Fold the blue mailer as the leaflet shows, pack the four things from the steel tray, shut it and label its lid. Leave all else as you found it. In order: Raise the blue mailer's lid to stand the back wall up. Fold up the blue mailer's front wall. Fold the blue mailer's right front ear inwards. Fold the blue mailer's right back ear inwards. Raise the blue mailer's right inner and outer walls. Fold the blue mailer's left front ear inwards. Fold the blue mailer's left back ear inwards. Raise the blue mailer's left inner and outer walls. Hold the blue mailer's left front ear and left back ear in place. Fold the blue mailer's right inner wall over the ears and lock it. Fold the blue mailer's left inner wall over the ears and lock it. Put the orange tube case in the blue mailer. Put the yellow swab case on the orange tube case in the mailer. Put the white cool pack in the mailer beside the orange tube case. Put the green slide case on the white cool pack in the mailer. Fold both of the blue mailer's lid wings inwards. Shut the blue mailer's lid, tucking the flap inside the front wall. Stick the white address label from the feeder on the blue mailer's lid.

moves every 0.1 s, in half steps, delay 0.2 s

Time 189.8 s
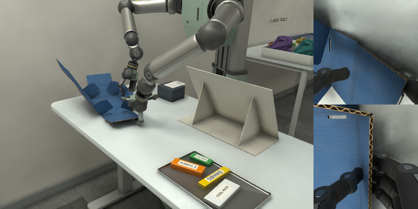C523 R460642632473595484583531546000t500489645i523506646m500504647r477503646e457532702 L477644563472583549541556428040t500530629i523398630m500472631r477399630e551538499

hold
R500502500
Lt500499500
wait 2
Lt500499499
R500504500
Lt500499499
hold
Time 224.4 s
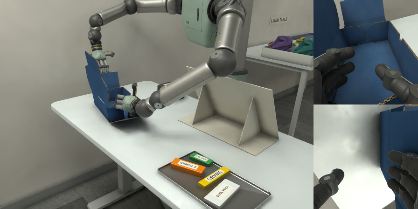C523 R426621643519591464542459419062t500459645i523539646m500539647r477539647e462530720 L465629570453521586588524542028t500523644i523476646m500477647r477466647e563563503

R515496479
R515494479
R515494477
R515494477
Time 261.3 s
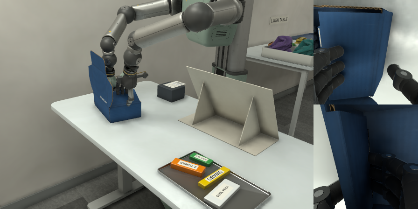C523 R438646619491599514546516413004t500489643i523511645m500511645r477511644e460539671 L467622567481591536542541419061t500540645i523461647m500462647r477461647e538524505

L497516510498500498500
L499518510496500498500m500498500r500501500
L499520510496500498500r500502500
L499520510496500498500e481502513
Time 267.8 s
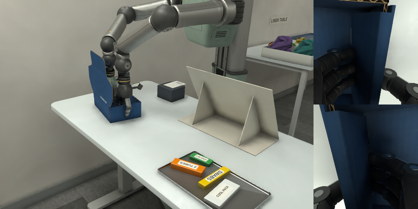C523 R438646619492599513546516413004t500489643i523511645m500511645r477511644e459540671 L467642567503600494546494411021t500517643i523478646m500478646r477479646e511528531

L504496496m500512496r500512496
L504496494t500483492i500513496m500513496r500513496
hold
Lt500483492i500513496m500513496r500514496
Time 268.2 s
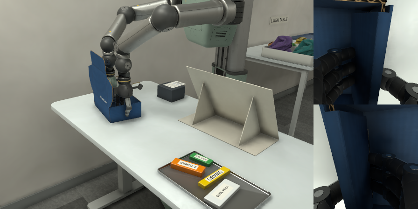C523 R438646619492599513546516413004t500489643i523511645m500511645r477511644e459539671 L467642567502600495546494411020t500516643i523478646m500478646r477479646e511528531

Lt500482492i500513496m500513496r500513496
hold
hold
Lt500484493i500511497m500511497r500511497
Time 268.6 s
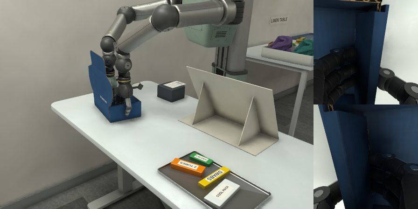C523 R438646619492599513546516413004t500489643i523511645m500511645r477511644e459539671 L467642566503600495546494411014t500513642i523481646m500481646r477482646e511528530

Lr500510497
Lt500486493r500509497
Lt500485493i500509497m500509497r500509497
hold
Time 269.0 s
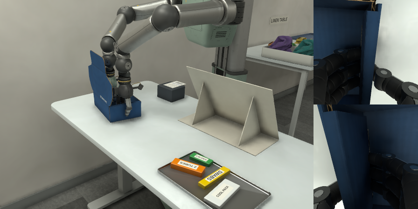C523 R438646619492599514546516413004t500489643i523511645m500511645r477511644e459539671 L468642565503600494546493411005t500509642i523486645m500487645r477487645e511528530

L500502504
L500506504498500500500
L498510506496500498500
L498514506496500498500
L498516506496500498500t500483492r500509497
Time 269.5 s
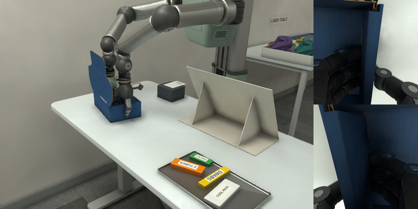C523 R438646619492599514546516413004t500489643i523511645m500511645r477511644e459540671 L468643565503600494546493411004t500510642i523487645m500487645r477488645e511528531

L500518504
L500520504
L500520504
L500522504
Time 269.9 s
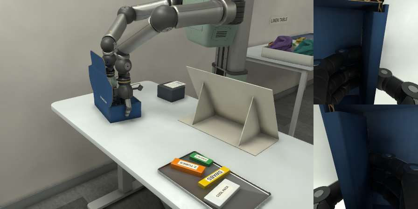C523 R438646619491599513546516413004t500489643i523511645m500511645r477511644e460540671 L467643566504599491546490412004t500510642i523488644m500488645r477488645e510529533

hold
L500520504
L500520504
hold
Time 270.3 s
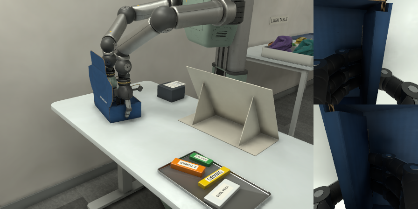C523 R438646619491599513546516413004t500489643i523511645m500511645r477511644e460540671 L467644566504599491546490412004t500510643i523488644m500489644r477489644e509529533

L500520504
L500522504
hold
hold
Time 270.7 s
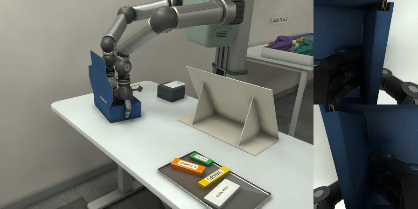C523 R438646619491599513546516413004t500489643i523511645m500511645r477511644e460540671 L467645566504599491546490412004t500510643i523488644m500489644r477489644e509530534

L502518504
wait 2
R502510506t500511495i500496499m500496499r500496499 L502512504t500490495i500504499m500504499r500504499
R502506506t500501500i500499500m500499500r500499500 L502508504t500499500i500501500m500501500r500501500
R504504506t500499500i500501500m500501500r500501500 Lt500501500i500499500m500499500r500499500
L502506504
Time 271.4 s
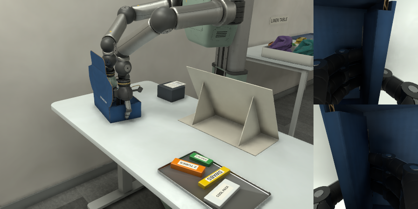C523 R438646619491599513546516413004t500489643i523511645m500511645r477512645e460540671 L467645566504599491546490412004t500511643i523488644m500489644r477489644e509530534

R502502506t500500499i500501500m500501500r500501500 Lt500500499i500498500m500498500r500498500
R502496506500500500500t500500499i500502500m500502500r500501500 L504496502
R500476504496500498500t500496499i500505500m500505500r500505500 L504476502504500502500t500503499i500495500m500495500r500495500
R498454500492500496500t500489500i500511501m500510501r500510501 L502454500506500502500t500512501i500490501m500490501r500491501
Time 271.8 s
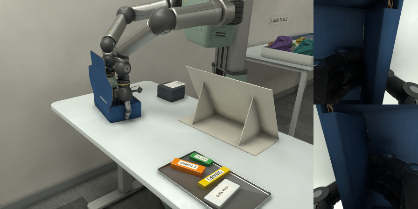C523 R438647619492599514546516413008t500487644i523512645m500512645r477513645e459540671 L467646566504599491546490412008t500513643i523487644m500488644r477488645e509531534

R498440502492502494500t500485501i500511501m500511501r500511501 L502442496506500502500t500517501i500486502m500486502r500487501
R500442504492502494500t500489501e491460523 L502444496506500502500t500517502i500484502m500484502r500485502
R498444502492500494500t500494501i500504501m500504501r500504501e493450518 L500444498506500504500t500515501i500485501m500485501r500485501
R500442502492500494500m500502501e495448520 L502442500506500504500t500512501i500488501m500488501r500488501e515464481
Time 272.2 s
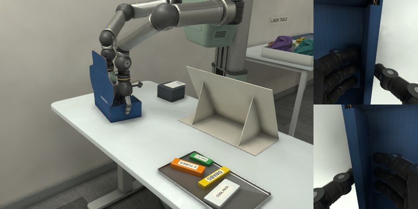C523 R438638620495599509546511412023t500479644i523521645m500520645r477520645e458535677 L467638566503600494546494411024t500521644i523479645m500479645r477480645e512526529

R502444504492500494500r500501501e495452522 L504446498506498502500r500492500
R500448504492498494500 L506452496506494502500i500497500m500497500
R502470504 L506474498
hold
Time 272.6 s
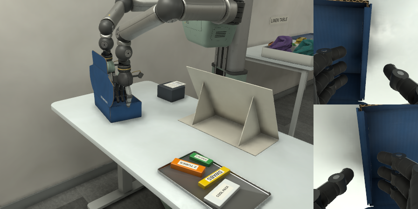C523 R438627620498600503546504412034t500474644i523525646m500525646r477525646e456523682 L467627565501600498546498411052t500535645i523465647m500465647r477466647e516518524

Lt500501500
hold
L502498500
hold
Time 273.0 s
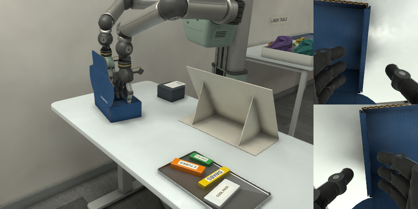C523 R437622620500600501547501412034t500473645i523525646m500525647r477525647e456521684 L467622565500600501548500412057t500538645i523463646m500463646r477463646e518516522

L504496500
hold
L504498500
hold
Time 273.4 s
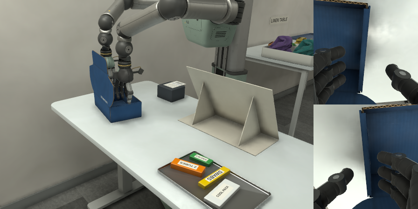C523 R438622620500600501547501412034t500473645i523525646m500525647r477525647e456521684 L468622565500600501548500412057t500538645i523463646m500463646r477463646e518516522

hold
hold
R501478514498488500500 L519482475498486500500
R498460528496476500500 L537468448498472500500
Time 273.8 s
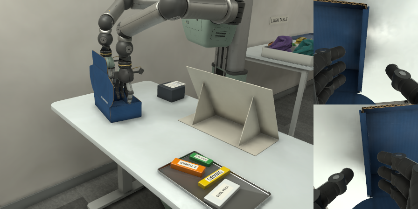C523 R438622620500600501547501412034t500473645i523525646m500525647r477525647e456521684 L468622565500600501548500412057t500538645i523463646m500463646r477463646e518516522

R498458532498472500500 L543470439500468502500
R500464532500470500500e504470528 L543480441500466500500e550490455
R498468532500470500500 L539488444500466500500
R496470534500472500500 L535494444500468500500
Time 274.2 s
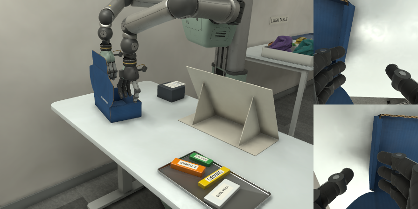C523 R437615626500600499562499421034t500473645i523525646m500525647r477525647e456517691 L475617554500600500565500424057t500538645i523463646m500463646r477463646e527514514

R496472534500472500500 L535498444500468500500
R494470530500470500500 L535498446500468500500
R489470523500470500500 L535500448500468500500
R487472511500468500500 L535500450500468498500
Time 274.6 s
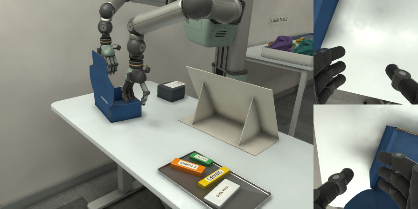C523 R436609633500600499578499437034t500473645i523525646m500525647r477525647e458511698 L483616541499600500582500442057t500538645i523463646m500463646r477463646e538514505

R486476505500468500500 L535502450500468498500e541502480
R486474503500468500500 L535502446498468500500
R486474505500470500500 L535502448498468500500
R486472505500470500500 L535500450500466500500
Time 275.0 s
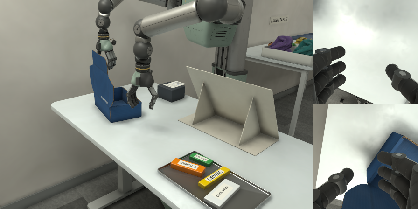C523 R432603635500600499591499458034t500473645i523525646m500525647r477525647e459507700 L490616530500600500593500464057t500538645i523463646m500463646r477463646e549515499

R486474507500468502500e503476490 L535498452500468500500
R484474507500468502500 L535498450500468500500
R482476505500470500500 L533496452498468500500
R482474505500468500500 L533494450498468500500
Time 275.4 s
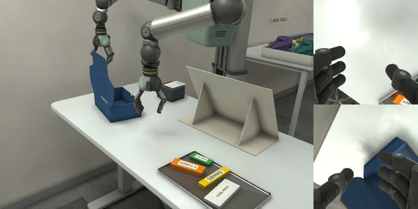C523 R429597636500600499598500482034t500473645i523525646m500525647r477525647e459502700 L498616518500600500599500489057t500538645i523463646m500463646r477463646e561516495

R482474505500468500500 L533494448500468500500
R484474507500468500500 L535496448500468500500
R484472507500468500500 L533498448500466500500
R484476505500468500500 L531498448500466500500
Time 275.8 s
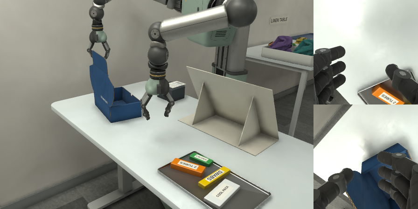C523 R425592636501600499600499506034t500473645i523525646m500525647r477525647e460498698 L505616506500600500599500514057t500538645i523463646m500463646r477463646e571518493

R480480499500468502500 L533498448500468500500
R478486493500468502500 L533498446498468500500e528500500
R477488489500470500500 L531500446498468500500
R479488489500472500500e502488466 L533500446500468500500
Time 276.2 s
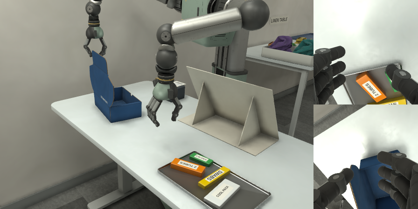C523 R420587636500600499595500531034t500473645i523525646m500525647r477525647e461495696 L513616494500600500592500538057t500538645i523463646m500463646r477463646e581520492

R488490495500482500500 L537500448500468500500
L537500452498468500500
L535500450498466498500
L531498446500468500500
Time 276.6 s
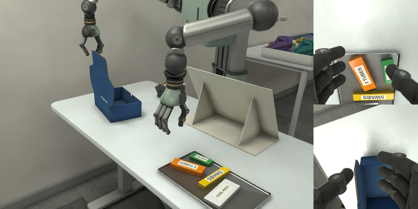C523 R417585634501600500589499546034t500473645i523525646m500525647r477525647e462493690 L520616482500600500580500560057t500538645i523463646m500463646r477463646e588520492

L531500446500468500500
L537500444498466500500
R502498502 L537500448498468500500
L533500452500470500500
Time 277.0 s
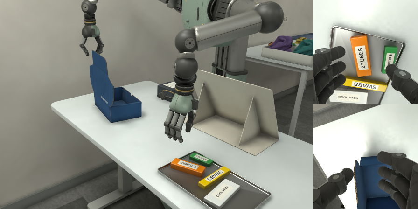C523 R417585634501600500589499546034t500473645i523525646m500525647r477525647e462493691 L527617470500600500562500578057t500538645i523463646m500463646r477463646e593522492

L520498473500482500500
hold
L500496502
hold
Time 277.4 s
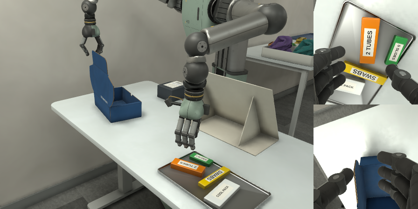C523 R417585634501600500589500546034t500473645i523525646m500525647r477525647e462493691 L533617461500600500547500588057t500538645i523463646m500463646r477463646e595523492

hold
hold
L500498504
hold
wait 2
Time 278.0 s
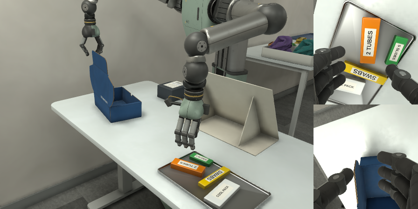C523 R417585634501600500589500546034t500473645i523525646m500525647r477525647e462493691 L533617461500600500547500588057t500538645i523463646m500463646r477463646e595523492

L500524508
L499550512
L499560510498498500500
L497560510
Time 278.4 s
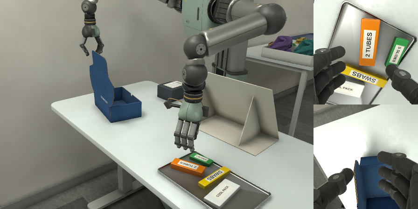C523 R417585634501600500589500546034t500473645i523525646m500525647r477525647e462493690 L533621462500600500547500588057t500538645i523463646m500463646r477463646e595523492

L499560512500498500500
L503556512
L503542510
L502526504
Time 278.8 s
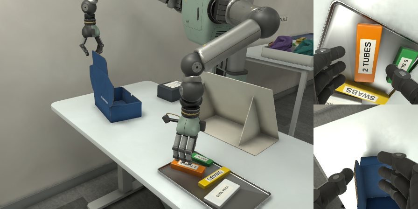C523 R417585634501600500589500546034t500473645i523525646m500525647r477525647e462493690 L532635464501600500546500589057t500538645i523463646m500463646r477463646e590526492

L502520500
L502520500
L502518500
L502516500
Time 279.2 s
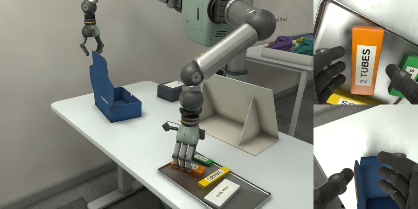C523 R417585634501600500589500546034t500473645i523525646m500525647r477525647e462493691 L532642464501600500546500589057t500538645i523463646m500463646r477463646e588528492

L502510502
hold
hold
hold
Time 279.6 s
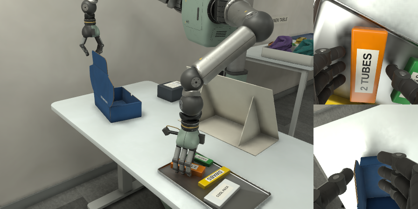C523 R417585634501600500589500546034t500473645i523525646m500525647r477525647e462493691 L532645464501600500546500589057t500538645i523463646m500463646r477463646e586529492

Lt500496500i500503500m500503500r500503500
Lt500495500i500505500m500505500r500505500
Lt500495500
Lt500495500i500505500m500505500r500505500
Lt500495500i500505500m500505500r500505500
Lt500495500i500505500m500505500r500505500
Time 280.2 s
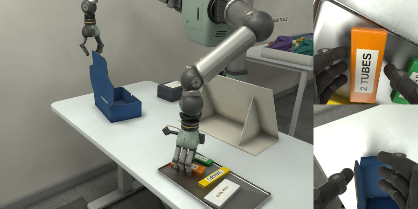C523 R417585634501600500589500546034t500473645i523525646m500525647r477525647e462493691 L532645464500600500546500589050t500535645i523467646m500467646r477467647e586529492

Lt500495500i500505500m500505500r500505500
Lt500494500i500505500m500505500r500505500
Lt500499500i500505500m500505500r500505500
Lt500497499i500501500m500501500r500501500
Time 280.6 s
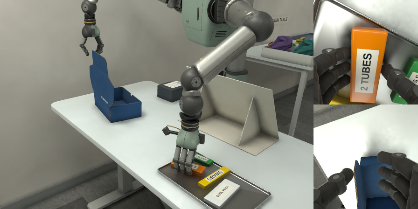C523 R417585634501600500589500546034t500473645i523525646m500525647r477525647e462493691 L532645464500600500546500589040t500530645i523472646m500472647r477472647e586529492

Lt500490497i500503499m500503499r500503499
Lt500484495i500505498m500506498r500506498
Lt500483495i500507498m500507498r500507498
Li500508498m500508498r500508498
hold
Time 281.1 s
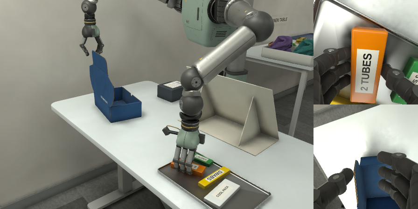C523 R417585634501600500589500546034t500473645i523525646m500525647r477525647e462493691 L532645464500600500546500589037t500528645i523473646m500473647r477473647e586529492

hold
L500482502
L500468502
L500462504
L502460508
L497448516
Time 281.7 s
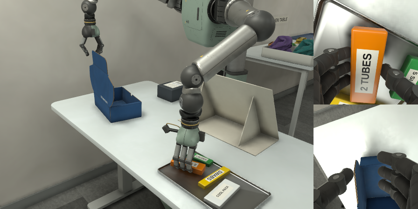C523 R417585634501600500589499546034t500473645i523525646m500525647r477525647e462493691 L532642464500600500546500589037t500528645i523473646m500473647r477473647e588528492

L491440523
L488438527
L488442533500502500500
L482462539500516500500
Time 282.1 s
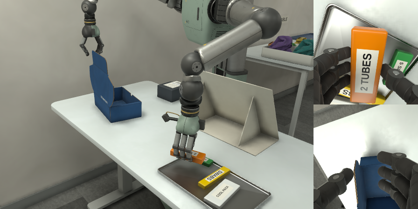C523 R417585634501600500589499546034t500473645i523525646m500525647r477525647e462493691 L531632467500600500546500589037t500528645i523473646m500473647r477473647e592526492

L475480548500530500500
L473488554500534500500
L473488554500534498500
L473486556500536498500
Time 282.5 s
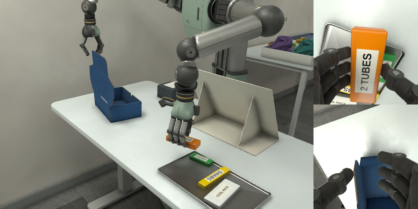C523 R417585634501600500589500546034t500473645i523525646m500525647r477525647e462493690 L528624473500600499553501584037t500528645i523473646m500473647r477473647e593525492

L473484558502536500500e474488497
L473482556502536500500
L473482554500534500500
L475482552500534500500
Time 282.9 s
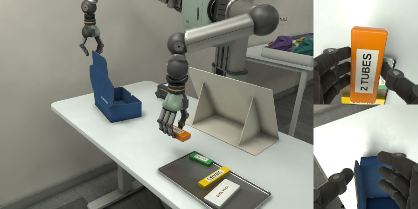C523 R417585634501600500589499546034t500473645i523525646m500525647r477525647e462493690 L520621487500600500576500565037t500528645i523473646m500473647r477473647e589523492

L473482552500536500500
L471484554500534500500
L473484554500534500500
L475488552502536500500e458486504
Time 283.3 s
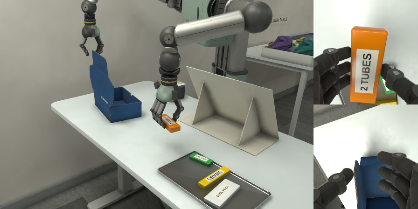C523 R417585634501600500589499546034t500473645i523525646m500525647r477525647e462493690 L515618496500600499590500545037t500528645i523473646m500473647r477473647e583522492

L475494548502534500500
L473496548500534500500
L475498548500534500500
L475498548500534502500
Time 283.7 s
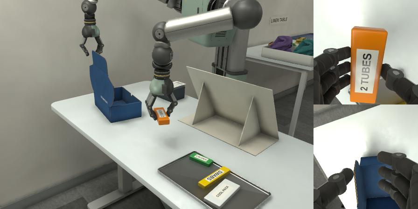C523 R417585634501600500589500546034t500473645i523525646m500525647r477525647e462493690 L508616509500600500599500516037t500528645i523473646m500473647r477473647e574519492

L473500548500536502500
L475500546500536500500
L475498548500536500500
L475498548500534500500e451490515
